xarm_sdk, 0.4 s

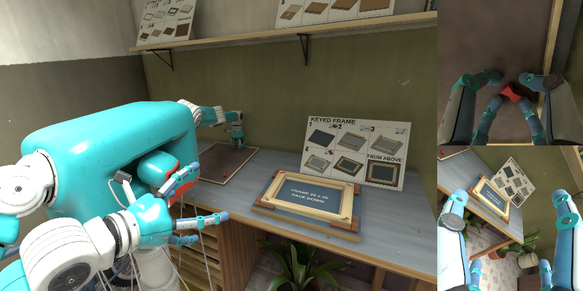R 329 -109 356, 19 95 -24, 98 -17 7, 126, tips 0 -73 123, 72 0 123, 0 72 123, -72 0 123. L -67 856 19, 0 1 -100, -70 72 1, 36, tips 0 25 123, 25 0 123, 0 -25 123, -25 0 123. Base. Camera 568 -379 620, -50 78 -39, 86 51 -8
right.set_servo_cartesian([329.0, -109.4, 356.2, 163.0, -75.2, 96.4])
right.set_gripper_position(850)
right.move_thumb(0.0, -72.6, 123.2)
right.move_index(72.4, 0.0, 123.3)
right.move_middle(0.0, 72.4, 123.3)
right.move_ring(-72.4, 0.0, 123.3)
left.set_servo_cartesian([-67.3, 855.7, 18.9, 179.6, 0.3, -135.8])
left.set_gripper_position(242)
left.move_thumb(0.0, 24.7, 123.1)
left.move_index(24.6, 0.0, 123.4)
left.move_middle(0.0, -24.5, 123.5)
left.move_ring(-24.9, 0.0, 123.1)
base.move(0.0, 0.0, 0.0)

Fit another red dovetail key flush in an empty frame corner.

right.set_servo_cartesian([329.2, -109.3, 356.2, 163.0, -75.2, 96.5])
left.set_servo_cartesian([-66.7, 856.7, 17.4, 179.6, 0.3, -135.8])
left.set_gripper_position(241)
left.move_thumb(0.0, 24.8, 123.1)
left.move_index(24.7, 0.0, 123.3)
left.move_middle(0.0, -24.2, 123.7)
left.move_ring(-24.7, 0.0, 123.6)
base.move(-0.2, 0.0, 0.0)
